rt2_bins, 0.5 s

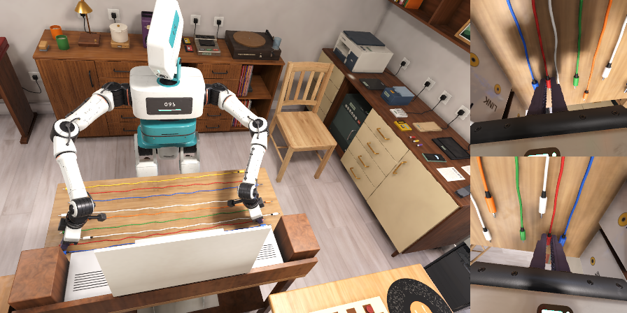R 596 -439 16, 1 -42 -91, 100 1 1, 10. L 594 372 17, 0 42 -91, -100 0 0, 10. Base. Camera 1222 -79 1151, -65 27 -71, 23 96 16

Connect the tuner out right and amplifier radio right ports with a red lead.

0 129 134 149 128 128 129 255 128 123 148 128 128 127 255 128 128 128
